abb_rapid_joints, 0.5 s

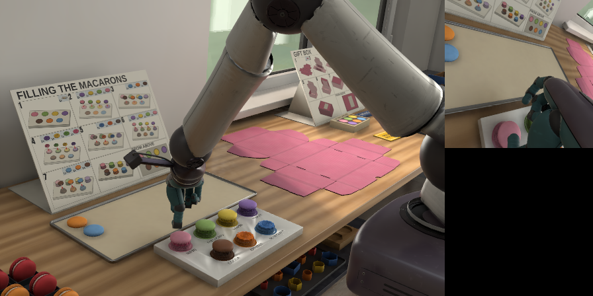R joints -44 53 -33 104 -31 16 98, 560 70 71, 0 0 -100, 73 -68 0, 32, tips 16 15 108, 16 79 109, 7 44 74, -10 40 66, -21 39 60. Torso joints 729. Camera -111 797 599, 57 -74 -34, -77 -63 7
MoveAbsJ [-44.3,52.9,-33.1,103.6,-31.1,16.4,98.3], vmax, fine, tool0;
g_MoveTo 31.7;
Set_thumb [16.0,14.8,107.5];
Set_index [15.8,79.4,108.7];
Set_middle [6.6,43.5,73.7];
Set_ring [-9.8,40.1,66.1];
Set_little [-21.4,39.1,59.5];
Set_torso [729.4];

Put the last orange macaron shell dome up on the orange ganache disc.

MoveAbsJ [-31.8,62.0,-22.2,74.4,-27.1,31.3,86.8], vmax, fine, tool0;
g_MoveTo 31.6;
Set_thumb [16.1,14.6,107.5];
Set_index [15.1,79.2,108.7];
Set_middle [6.6,43.6,73.3];
Set_ring [-9.9,39.9,66.2];
Set_little [-21.2,39.3,59.4];
